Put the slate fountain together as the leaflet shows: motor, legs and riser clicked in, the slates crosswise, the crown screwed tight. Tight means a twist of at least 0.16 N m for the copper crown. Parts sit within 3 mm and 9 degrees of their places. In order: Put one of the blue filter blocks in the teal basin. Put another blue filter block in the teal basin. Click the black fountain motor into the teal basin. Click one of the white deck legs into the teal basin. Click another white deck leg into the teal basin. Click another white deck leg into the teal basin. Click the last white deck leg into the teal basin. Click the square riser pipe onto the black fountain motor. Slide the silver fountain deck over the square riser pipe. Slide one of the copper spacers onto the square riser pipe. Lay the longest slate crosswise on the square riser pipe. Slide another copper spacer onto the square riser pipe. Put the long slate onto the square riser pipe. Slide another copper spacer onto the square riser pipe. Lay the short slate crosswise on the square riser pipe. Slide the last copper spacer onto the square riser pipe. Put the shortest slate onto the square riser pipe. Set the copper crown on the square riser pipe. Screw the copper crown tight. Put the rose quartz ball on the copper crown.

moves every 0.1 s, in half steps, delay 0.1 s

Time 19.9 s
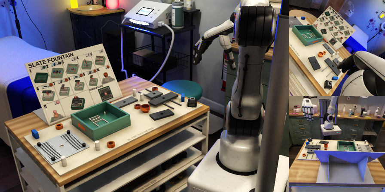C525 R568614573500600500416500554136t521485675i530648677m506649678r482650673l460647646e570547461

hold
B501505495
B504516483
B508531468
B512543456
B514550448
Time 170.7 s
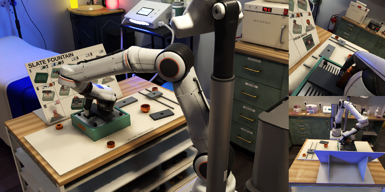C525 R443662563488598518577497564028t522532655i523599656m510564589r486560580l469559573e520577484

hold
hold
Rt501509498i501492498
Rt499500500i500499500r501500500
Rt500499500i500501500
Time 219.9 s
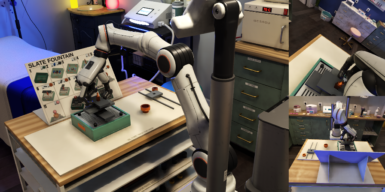C525 R443648562512599503425511435031t523530660i523601656m509564589r485561579l469559573e522583506

Rt501492510i498506512m500499508l500499502
Rt496497504i499504507m500499508r501497508l501496505
Rt497498499m500500509r500498506l501498507
R503496499t498501497m500499508r500499504l501499504
R501472498500502500500t501501498i500501500m500499507r500500503l501500502
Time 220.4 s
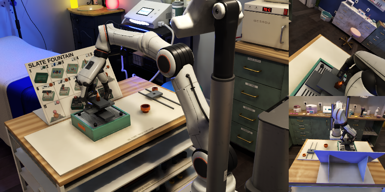C525 R443648562512599503425511435039t520524668i521607668m509563600r486558587l469556579e522583506

R502442501500506500500r500500503l501500502
R510418512497516501500r500500503
R524412528496528500500r500500503l500500502
R541426551496534500500r500500503l500500503
R557450568496536500500r500500503
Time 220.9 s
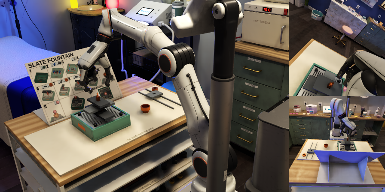C525 R448628568512599499414509450038t521526667i521608668m509562605r486558592l469556583e524584508

R564470581494536499500r500499502l501500502
R563486582494536499500
R562502584496536500500
R561512582497536501500
R562524584497536501500
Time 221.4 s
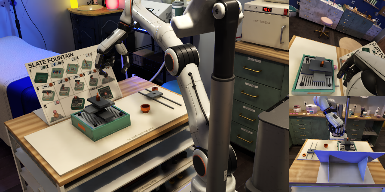C525 R462625588510599490403507479038t521526667i521608668m509562605r486557594l470556585e528587516

R563532587496536503500
R563534587496536503500
R559534581499534502500
R558536580499536502500
R559538581498536504500
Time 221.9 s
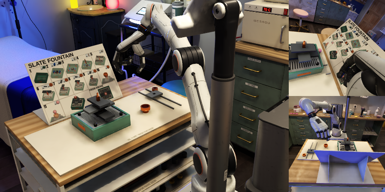C525 R480634613502598482401505515038t521526667i521608668m509562605r486557594l470556585e536593527

R559544578498536504500
R557550573501536503500
R557554573501536503500
R556556570500536504500
R552566568500536504500
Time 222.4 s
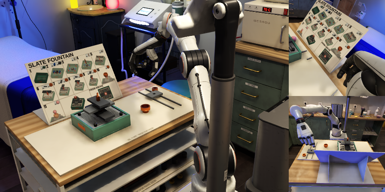C525 R493646632494598480410504544038t521526667i521608668m509562605r486557594l470556585e542597533

R549572566502536505500
R545578560503536504500
R543578547503536504500
R526568527503528504500
R513550509504516502500
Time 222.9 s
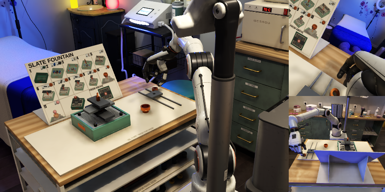C525 R505668648483597482430501572038t521525667i521608668m509562605r486557594l470556585e548601536

R503526499503508499500
hold
R499498497
hold
hold
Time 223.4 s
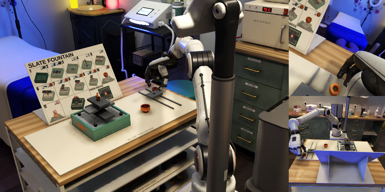C525 R505671648482597483433501574038t521525667i521608668m509562605r486557594l470556585e548599535

hold
R499498497
R497498496
hold
R499496497
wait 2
Rt501505491i501495491
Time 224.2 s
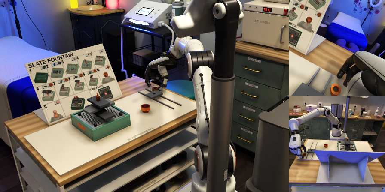C525 R505671648482597483433500574038t521525667i521608668m509562605r486557594l470556585e547599535

hold
Rt501504491i501496491
Rt501503495i501496496
Rt501503497
Rt500500503
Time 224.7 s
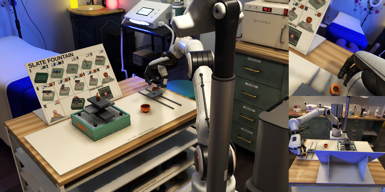C525 R505671648482597483433500574027t523532655i523600657m509562605r486557594l470556585e547599535

Rt501505500i501494498m500500497r500501497l500500497
Rt500499500i500499499m500500501r500501500l500499500
R501504498t500502498i500497499m500500499r500500499l500500499
R503518499t500499499i499503501m500500502r500500502l500500501
R503526499i500502501
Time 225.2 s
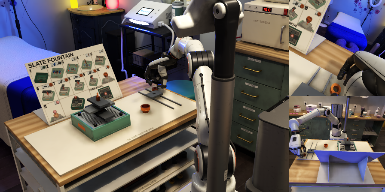C525 R505673648482597483433501574023t523535655i524597656m509562604r486557593l469555584e548599535

R503524499502500501500r500500501
R503518499
hold
hold
R499502497t500504500i500497500
Rt500506500i500495500
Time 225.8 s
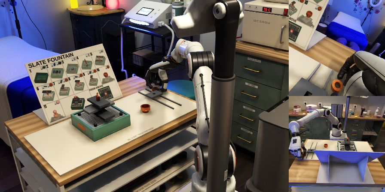C525 R505677648482597484433500574025t524534654i524598656m509562606r486557594l469555584e548600536

hold
Ri500495500
Ri500495500
Rt500502500
R501500498t501503500i501495500
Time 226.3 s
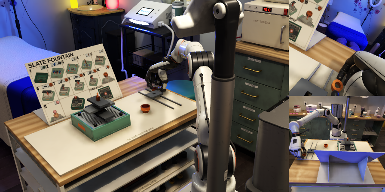C525 R505677648482597484433500574015t524540654i524592656m509562606r486557594l469555584e548600536

Ri500499500
Rt500501500i500498499m500500499r500500499
R502498496t500505498i501494497m500500496r500500496l501501497
R502492496t500508497i501491496m500499495l501501496
R502482496t500506498i501493497m500500495r500500496
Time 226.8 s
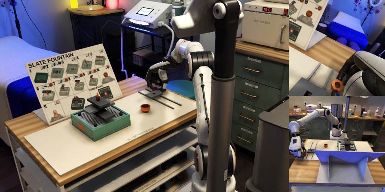C525 R505677648482597484433500574013t524541654i525590656m509562603r486557591l470556582e548600536

R502470496t500504499i501495499m500500495r500500496l501501497
R502462496t500503499i500496499m500500496r500500496l501501497
R499462497m500500496r500501496l501501497
R499476497m500500496r500501496l500501497
Rm500500496r500501496l500501497
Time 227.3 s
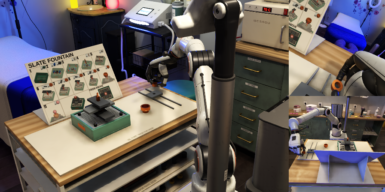C525 R506669648482597484433500574013t524541654i525589656m509561595r486558585l470558577e548599534

Rm500501496r499501496l500501497
R501498498
R499494497m500502498r499502498l500501498
R495476493500496500500
R488454485500490500500
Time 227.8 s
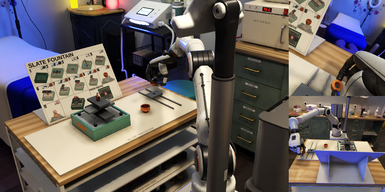C525 R505667648482597484432500573014t524541654i525589656m509564590r485560580l469560573e548599534

R475436466500486500500m500500499r500501499
R460428447500482500500t501504499
R454432433500482500500
R450444427498482499500t500505498i501495498
R445454424498482499500t500506498i501494498
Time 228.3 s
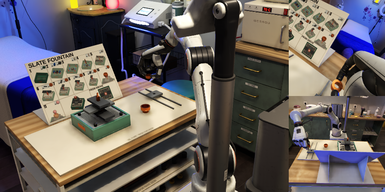C525 R496652636485597482423499563014t525541654i525589656m509564589r486561580l469560572e546593528

R443458423498480499500t500507498i501493498
R443464423497480501500t500508498i501492497
R441466422497482501500t501509497i502491496
R441468419497482501500
R441472419499480502500t501510497i502490496
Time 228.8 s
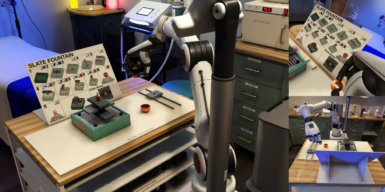C525 R479641612489597479412500547013t525542654i525589656m509564589r486561580l469560572e541583514

R441478419499480502500
R439478418497482501500
R441478419498482499500
R441478419498480499500
R442480418497482501500
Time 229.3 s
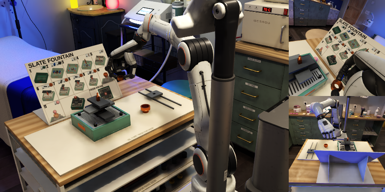C525 R464636593492597478405500532013t525542654i525589656m509564589r486561580l469560572e538579505

R439484414499482502500
R440492412499482502500
R443498414497482501500t500509497i501491497
R449508421497482501500t500510497i501490496
R451518429499484502500
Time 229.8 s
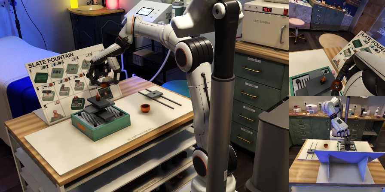C525 R447635568497597477401500514013t524542654i525589657m509564589r486561580l469560572e535575495

R470530457499490502500
R492534485
R503524499
Rt501509497i502491496
Rt501508498i502492497
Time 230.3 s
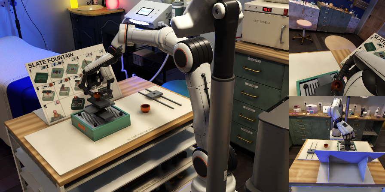C525 R443641562498597476400500509013t524542654i525589657m509564589r486561580l469560572e535575494

R503500499t500505498i501495498m500501499r500501499
hold
R503498499
R503498499502500501500t500505499m500500501
R501508498
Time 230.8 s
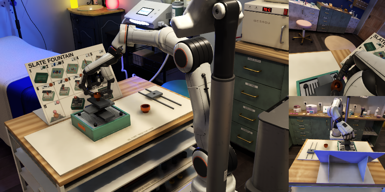C525 R443641562497597476400499509014t524541654i525589657m509564589r486561579l469560572e535575493

R498520499
R501524498
R504520497
hold
R503500499
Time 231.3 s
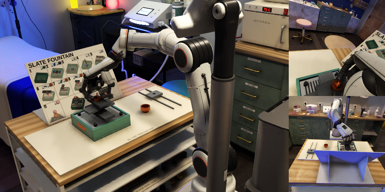C525 R443646562497597477400499509014t524541655i525589657m509564589r486561579l469560572e535575493

R503500499
hold
Rt500504499i500496499
Rt500501500i500499500
Rt500499500i500501500
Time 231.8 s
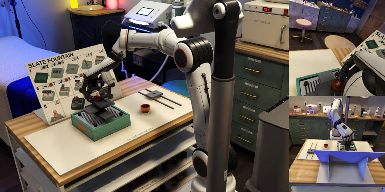C525 R443646562497597477400499509015t524540655i525590657m509564589r486561579l469560572e535575493

Rt500498500
Rt500498500i500502500
Rt500497500i500502500
Rt499493502i499507500m500499502r500499502l500499502
Rt499491502i499510499m500499508l500500504
Rt499491502i499509499m500499508r500497508l500498505
Rt499493501i500503500m500500509r500498505l501497508
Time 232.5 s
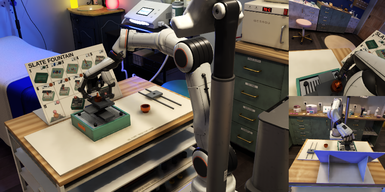C525 R443646562497597477400499509026t524534655i524599656m509563595r486560582l469559575e535575493

R504498500t499496499i500499500m500499507r500496506
R510480507500504500500t499500499m500499507r500499508l501498506
R518464518502508501500t500504499i499500502m500499504r500500506
R539468538504514500500t501508499i500497501m500500498r500502501l501500499
R562486559507520499500t500502500i500499500m500500501r500500501l501500500
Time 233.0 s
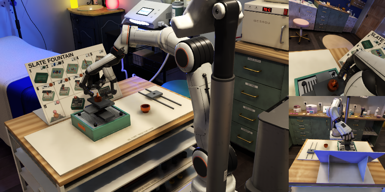C525 R447641567496598478401499515025t523534654i523600658m509562604r486557593l470555584e537575493

R574498570507524499500t500500501m500500501
R576500571506524497500
R572502574506522497500l500500501
R571508575509522496500
R571514571509524496500
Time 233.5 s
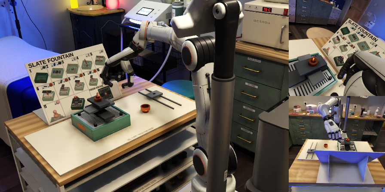C525 R464642585493599484406499535024t523535655i523599657m509562605r486557594l470555585e541574493

R572514569507524495500
R571516571507524495500
R569520572507524495500
R569524575507524495500
R567528575508522493500
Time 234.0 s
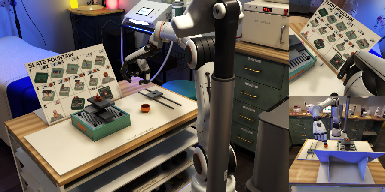C525 R484647606495599491417500556024t523535655i523599657m509562605r486557594l470555585e543575497

R566536573508522493500
R564544572508524493500
R560556567508524493500
R552564556507522495500
R532562535506518497500
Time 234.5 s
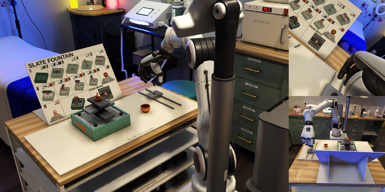C525 R503661627499600497432502574024t523535655i523599657m509562605r486557594l470555585e545579508

R512546511505510496500
R501524498505504496500
hold
R499498497
hold
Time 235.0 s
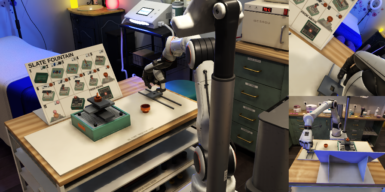C525 R504668629501600499436501577024t523535655i523599657m509562605r486557594l470555585e545580508

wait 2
Rt499495504i499505504
Rt497493508i499504507
Ri499505507
Rt497498504i499503505
hold
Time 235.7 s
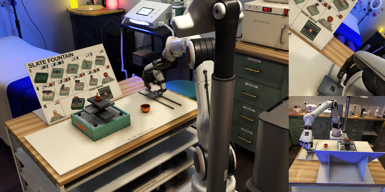C525 R504668629501600499436501577034t521528663i522605664m509562605r486557594l470555585e545580508

Rt499500501
R499506497t501499500
R498518499t502498501
R499526497502502501500
R500524496
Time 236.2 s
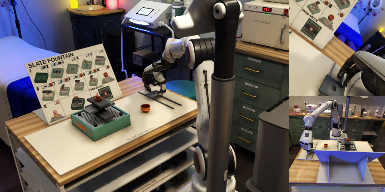C525 R504671629501600499436501577036t521527664i522606666m509562605r486557594l470555585e545580509

R502518496
hold
hold
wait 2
R501504498t501503495i501498495
R501508498t502505490i502495491
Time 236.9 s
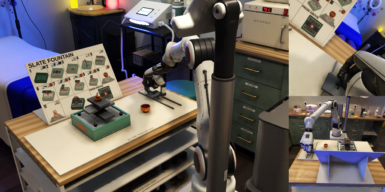C525 R504674629500600500437501577036t522526664i522606666m509562605r486557594l470555585e545580509

R501508498t501505492i501496492
R499504497t501504496i501496496
Rt499502503i500498500
Rt500508502i501491499m500500497r500501497l500501497
Rt501515498i502485496m500499495r500500496l501500496
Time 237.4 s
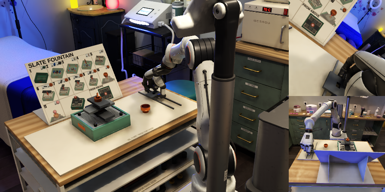C525 R504676629500600500437500577029t522531658i523601658m509562605r486557594l470555585e544580509

Rt502517496i503484495r500500496l501501496
Rt502517494i503484493m500500495r500500496l501501496
Rm500500495r500500496l501501496
Ri502485494m500500496r500501496
R499496497m500500496r499501496l500501497
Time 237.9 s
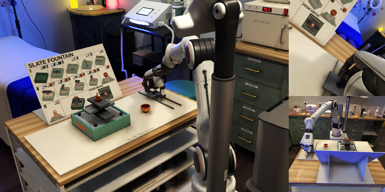C525 R504676629500600500437501577026t522533658i524600657m509561597r487557587l470557578e544580509

R499494497m500500496r499501496l500501497
R501492498m500500496r499501496l500501497
R502486496m500501497r500501497l500501497
R502480496
R501466498m500502498r500502498l500501499
